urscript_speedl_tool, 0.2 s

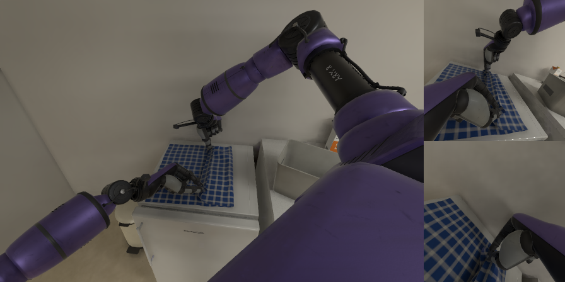R -8 667 930, 22 98 1, -1 -1 100, 0, tips 27 68 217, 29 93 218, 11 79 110, -17 75 98, -38 73 89. L -56 667 590, 85 53 -2, -2 0 -100, 0, tips 27 -76 214, 28 -101 219, 12 -79 109, -18 -75 98, -39 -73 89. Head -38 34. Camera 728, 1 57 82, 100 -1 0

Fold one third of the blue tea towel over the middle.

speedl(in_tool([0.017, 0.000, 0.020, 0.00, 0.00, 0.00]), a=5) # right
rq_move(255) # right
set_thumb([0.000, 0.000, 0.000]) # right
set_index([0.000, 0.000, 0.000]) # right
set_middle([0.000, 0.000, 0.000]) # right
set_ring([0.000, 0.000, 0.000]) # right
set_little([0.000, 0.000, 0.000]) # right
speedl(in_tool([-0.023, 0.001, 0.003, 0.03, 0.02, -0.01]), a=5) # left
rq_move(255) # left
set_thumb([0.000, 0.000, 0.000]) # left
set_index([0.000, 0.000, 0.000]) # left
set_middle([0.000, 0.000, 0.000]) # left
set_ring([0.000, 0.000, 0.000]) # left
set_little([0.000, 0.000, 0.000]) # left
set_head([0.00, 0.00])
